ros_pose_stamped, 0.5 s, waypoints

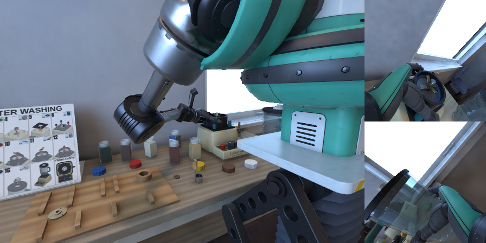R 349 -349 84, 56 83 -3, 83 -56 0, 96, tips 15 -26 116, 21 112 121, 4 111 123, -13 110 120, -28 105 102. L 525 -106 141, -23 -90 -38, -97 24 0, 96, tips 15 21 118, 21 -115 119, 4 -116 120, -12 -116 116, -28 -113 96. Base. Camera -214 372 343, 90 -36 -24, -38 -92 -3
right_pose: {position: {x: 0.3491, y: -0.3494, z: 0.0835}, orientation: {x: -0.635, y: -0.337, z: -0.613, w: 0.327}}
right_gripper: {position: 0.0960}
right_thumb: {thumb_x: 0.0150, thumb_y: -0.0264, thumb_z: 0.1157}
right_index: {index_x: 0.0211, index_y: 0.1123, index_z: 0.1210}
right_middle: {middle_x: 0.0042, middle_y: 0.1110, middle_z: 0.1235}
right_ring: {ring_x: -0.0125, ring_y: 0.1097, ring_z: 0.1199}
right_little: {little_x: -0.0284, little_y: 0.1049, little_z: 0.1019}
left_pose: {position: {x: 0.5248, y: -0.1061, z: 0.1414}, orientation: {x: 0.510, y: -0.655, z: 0.344, w: 0.440}}
left_gripper: {position: 0.0960}
left_thumb: {thumb_x: 0.0151, thumb_y: 0.0210, thumb_z: 0.1176}
left_index: {index_x: 0.0211, index_y: -0.1148, index_z: 0.1190}
left_middle: {middle_x: 0.0041, middle_y: -0.1157, middle_z: 0.1202}
left_ring: {ring_x: -0.0124, ring_y: -0.1161, ring_z: 0.1162}
left_little: {little_x: -0.0277, little_y: -0.1126, little_z: 0.0959}
base: {forward: 0.0000, left: 0.0000, turn_left: 0.000}

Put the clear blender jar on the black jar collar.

right_pose: {position: {x: 0.3486, y: -0.3487, z: 0.0833}, orientation: {x: -0.635, y: -0.338, z: -0.613, w: 0.328}}
right_thumb: {thumb_x: 0.0171, thumb_y: 0.0164, thumb_z: 0.1257}
right_index: {index_x: 0.0199, index_y: 0.0835, index_z: 0.1272}
right_middle: {middle_x: 0.0041, middle_y: 0.0981, middle_z: 0.1244}
right_ring: {ring_x: -0.0122, ring_y: 0.1038, ring_z: 0.1213}
right_little: {little_x: -0.0282, little_y: 0.1048, little_z: 0.1020}
left_pose: {position: {x: 0.5247, y: -0.1060, z: 0.1414}, orientation: {x: 0.510, y: -0.655, z: 0.343, w: 0.440}}
left_thumb: {thumb_x: 0.0150, thumb_y: 0.0213, thumb_z: 0.1174}
left_index: {index_x: 0.0210, index_y: -0.1146, index_z: 0.1186}
left_middle: {middle_x: 0.0038, middle_y: -0.1152, middle_z: 0.1198}
left_ring: {ring_x: -0.0125, ring_y: -0.1160, ring_z: 0.1163}
left_little: {little_x: -0.0277, little_y: -0.1124, little_z: 0.0960}
